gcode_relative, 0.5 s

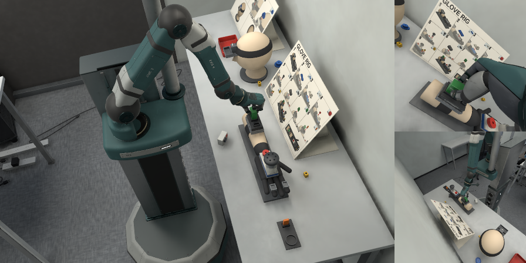R -30 469 176, -11 1 -99, 0 100 1, 9, tips 16 28 124, 16 59 126, 7 45 63. Base. Camera 990 198 1383, -63 2 -78, 19 97 -13

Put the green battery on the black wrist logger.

G91 G1 X0.0 Y0.1 Z-7.4 A0.0 B0.0 C0.0 S0.0
